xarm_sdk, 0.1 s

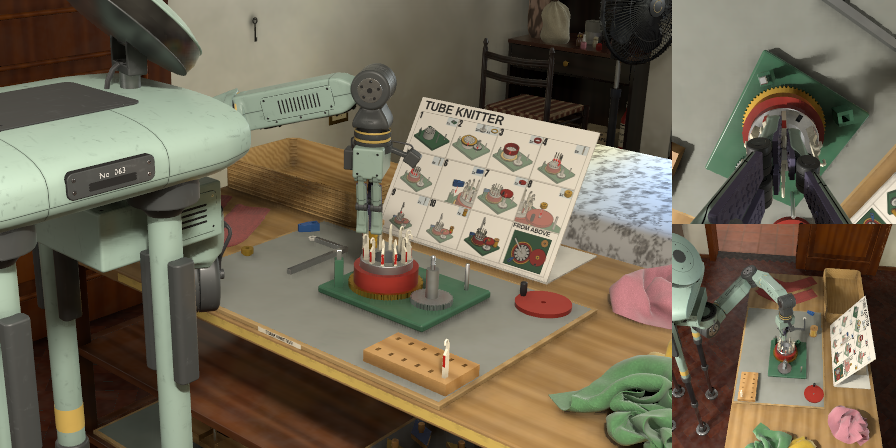R 636 -18 143, 0 0 -100, 86 50 0, 4. Base. Camera -648 -1124 763, 69 64 -34, 68 -73 1
arm.set_servo_cartesian([636.0, -18.0, 143.0, 179.9, -0.1, 120.3])
arm.set_gripper_position(28)
base.move(0.0, 0.0, 0.0)

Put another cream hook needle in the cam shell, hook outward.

arm.set_servo_cartesian([635.9, -18.0, 140.1, 179.9, -0.1, 120.3])
arm.set_gripper_position(0)
base.move(-0.1, 0.1, 0.0)
